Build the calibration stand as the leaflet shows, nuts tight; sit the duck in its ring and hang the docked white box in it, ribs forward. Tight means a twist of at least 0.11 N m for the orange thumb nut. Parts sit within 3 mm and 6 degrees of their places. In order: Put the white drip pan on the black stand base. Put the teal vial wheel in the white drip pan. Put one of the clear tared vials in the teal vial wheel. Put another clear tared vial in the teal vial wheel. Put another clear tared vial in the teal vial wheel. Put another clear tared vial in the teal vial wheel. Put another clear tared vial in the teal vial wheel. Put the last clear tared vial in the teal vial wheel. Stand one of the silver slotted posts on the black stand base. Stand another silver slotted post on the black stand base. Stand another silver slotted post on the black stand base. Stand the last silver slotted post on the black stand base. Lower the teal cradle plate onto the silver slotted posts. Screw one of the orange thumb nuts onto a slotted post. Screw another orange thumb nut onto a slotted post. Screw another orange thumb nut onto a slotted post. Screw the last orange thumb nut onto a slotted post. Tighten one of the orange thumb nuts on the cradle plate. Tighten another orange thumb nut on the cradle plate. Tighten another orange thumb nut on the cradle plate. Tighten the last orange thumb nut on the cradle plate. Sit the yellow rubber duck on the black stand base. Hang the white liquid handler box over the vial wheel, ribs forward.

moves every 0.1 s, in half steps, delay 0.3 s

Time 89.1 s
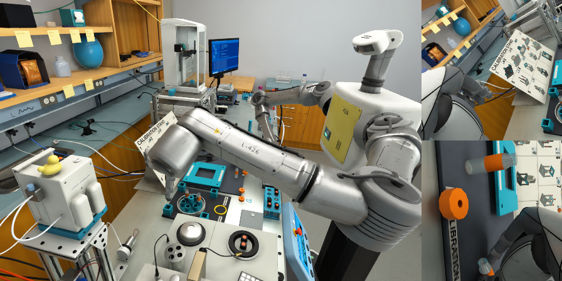C527 R544675526483573566404501473006t516534634i517564636m507547580r489544571e582599578 L471595376489597523544526414104t509510633i525388635m506387635r489387631e569562317

R500488500t501512497m500500496r500500497
R495462497496502501500t501512497i502490497m500500497r500500497
R479446489486504502500t501511497i501490497m500500497r500500497
R454452474474508503500t501511497m500500497r500500497e489460507
R435464463466512503500e483466498
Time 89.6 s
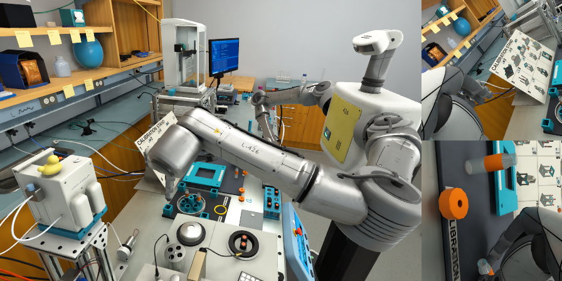C527 R544675526483573566404501473005t516534634i518562635m507547577r489544568e582599578 L471595376489597523544526414104t509510633i525388635m506387635r489387631e569562317

R427472457461512502500t501511497m500500497r500501497e484476494
R427476455459512502500e489484497
R430476452460512504500t501511497m500500497r500501498e485490491
R434474451460512504500
R437474446460512504500t501511497m500501497r500501499
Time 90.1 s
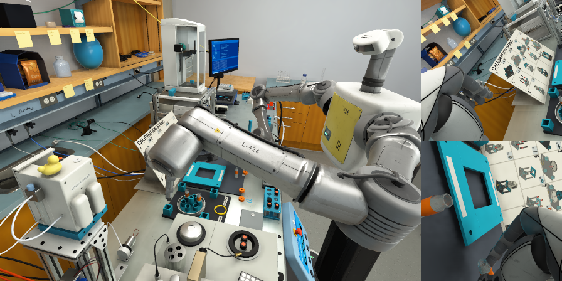C527 R531665518486586549402495482005t516534634i517562635m507548572r489544563e580591579 L471595376489597523544526414104t509510633i525388635m506387635r489387631e569562317

R442474442460512504500
R447474439460512504500
R453472436460512504500e482514478
R456472433460512504500e481518474
R459470430460512504500e481518474
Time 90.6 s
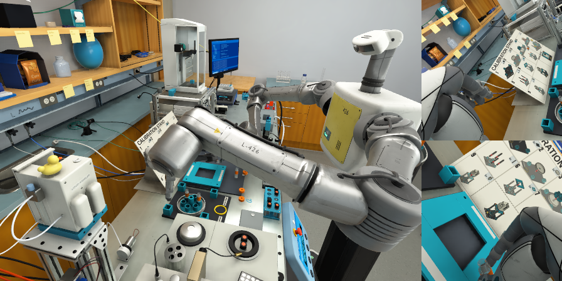C527 R514659503488598518401489496005t516534634i517562635m507549568r489546561e576591576 L471595376489597523544526414104t509510633i525388635m506387635r489387631e569562317

R463472429460512504500
R467470428460512504500
R469472427460512504500
R471472425460512504500e486542460
R475478424462512504500e487546456
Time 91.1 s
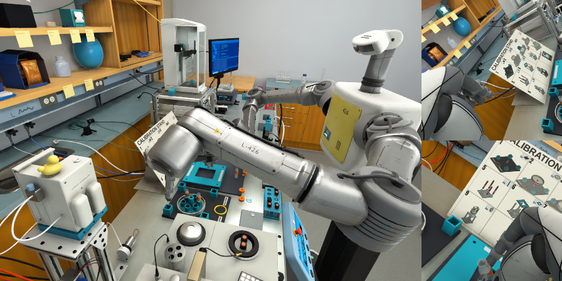C527 R502652485486598485401488511005t516534634i517562635m507549568r489546561e571595570 L471595376489597523544526414104t509510633i525388635m506387635r489387631e569562317

R476484423462512504500e488550452
R476492423460512504500e493558448
R477508425460512504500e502570444
R482532437460514504500e519586444
R488554453466512504500e529586451
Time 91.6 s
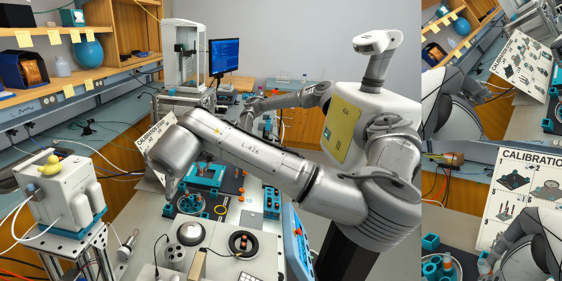C527 R494646464481587454404492525005t516534634i517562635m507549568r489546561e568605560 L471595376489597523544526414104t509510633i525388635m506387635r489387631e569562317

R494560477478508503500
R500550494
R502526501
R503508503499500502500t501510497i501492497r500501499
Rt501506498i501496498
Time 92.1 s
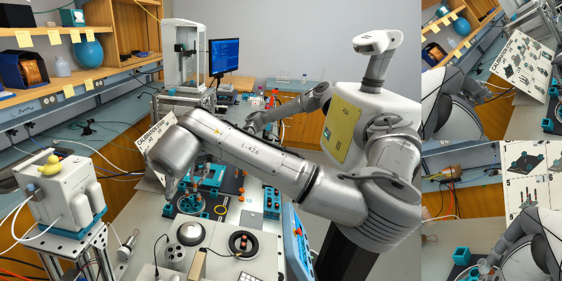C527 R488654449474570433407500536005t516534634i517562635m507549568r489546561e572623548 L471595376489597523544526414104t509510633i525388635m506387635r489387631e569562317

Rt501505499i501497499m500499502r500500501
R503500503t501504499m500499503r500499503
R501506504497500497500i500495499
R499510504495500497500m500500502r500499502
R499510504
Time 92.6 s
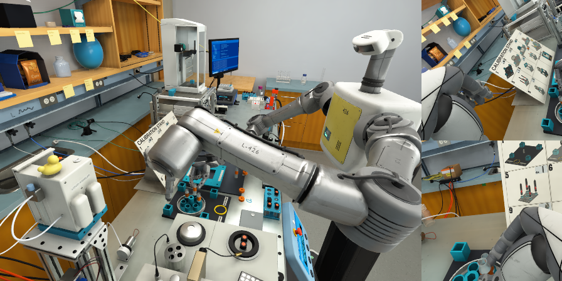C527 R488658449473568432407499536005t516535634i517563635m507548568r489547560e574626547 L471595376489597523544526414104t509510633i525388635m506387635r489387631e569562317

R503512503498500499500
R502516501
R500518502
R499516502
R497512503
